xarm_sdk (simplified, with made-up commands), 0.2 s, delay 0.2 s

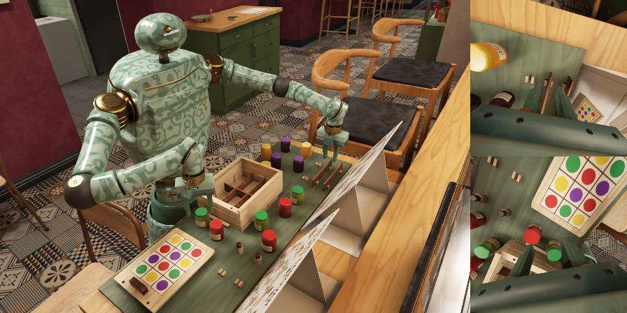R 427 -235 134, 0 0 -100, -71 -71 0, 58. L 596 340 70, 0 0 -100, 100 0 0, 30. Base. Camera 1014 -724 813, -55 63 -55, 78 62 -7
right.set_servo_cartesian([427.2, -234.5, 134.3, -179.8, -0.2, -45.1])
right.set_gripper_position(449)
left.set_servo_cartesian([595.8, 339.9, 69.8, -179.8, 0.1, 90.2])
left.set_gripper_position(233)
base.move(0.0, 0.0, 0.0)

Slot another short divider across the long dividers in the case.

right.set_servo_cartesian([427.1, -234.7, 134.2, -179.8, -0.2, -45.1])
left.set_servo_cartesian([596.4, 339.1, 63.5, -180.2, -0.1, 90.2])
base.move(0.1, -0.2, 0.0)
